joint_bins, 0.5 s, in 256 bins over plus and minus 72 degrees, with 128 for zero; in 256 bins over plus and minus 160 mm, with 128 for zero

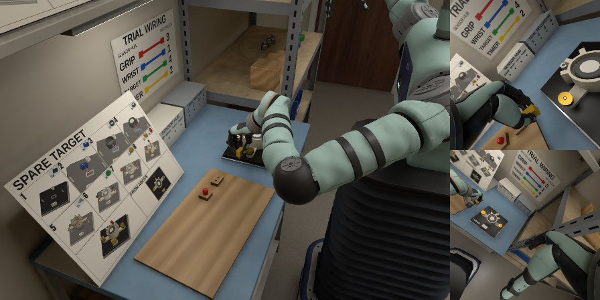R joints 119 83 -54 132 -104 134 -135, 266 -182 433, -34 7 -94, 92 -19 -34, 81, tips 13 -10 103, 18 89 104, 3 90 105. L joints 61 48 -64 114 61 -92 100, 493 106 87, 0 0 -100, -99 11 0, 9, tips 12 -27 105, 21 -48 106, 6 -50 105. Torso joints 256. Base. Camera 274 894 712, 26 -75 -61, -95 -32 0

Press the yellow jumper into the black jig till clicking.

128 128 128 128 128 128 128 255 128 128 128 128 128 128 128 128 128 133 98 119 132 136 87 171 0 128 128 128 128 128 128 128 128 128 128 128 128 128
